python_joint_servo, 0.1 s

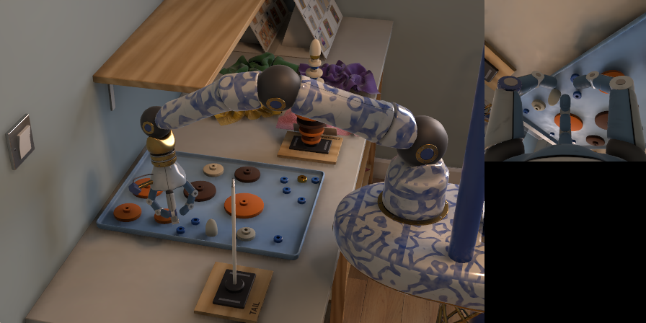R joints -21 62 -25 65 31 70 57, 607 109 63, -18 10 -98, 41 -89 -17, 28, tips 0 -22 133, 19 11 132, -19 11 132. Torso joints 517. Base. Camera -33 1492 1184, 27 -80 -54, -95 -32 -1
arm.servo_j([-0.364, 1.075, -0.436, 1.127, 0.538, 1.218, 0.992])
arm.gripper.move(0.028)
arm.move_thumb(0.000, -0.022, 0.133)
arm.move_index(0.019, 0.011, 0.132)
arm.move_middle(-0.019, 0.011, 0.132)
torso.move(0.517)
base.move(0.000, 0.000, 0.000)

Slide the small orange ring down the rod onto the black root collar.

arm.servo_j([-0.430, 1.128, -0.625, 1.118, 0.675, 1.167, 0.869])
arm.gripper.move(0.029)
